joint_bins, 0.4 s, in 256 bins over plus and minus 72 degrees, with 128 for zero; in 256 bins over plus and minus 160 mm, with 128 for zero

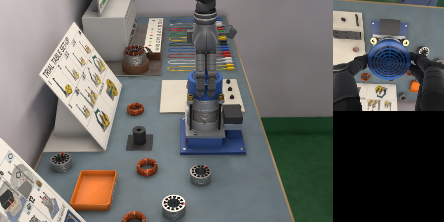R joints 128 36 -124 119 -67 22 57, 669 -190 199, -1 0 -100, -35 94 1, 94, tips 0 -59 177, 15 58 178, -15 58 178. Torso joints 663. Base. Camera 383 782 727, 33 -78 -53, -93 -37 -3

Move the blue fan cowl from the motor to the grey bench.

129 128 129 128 127 130 128 130 128 141 126 128 118 127 128 118 127 128 128 128 128
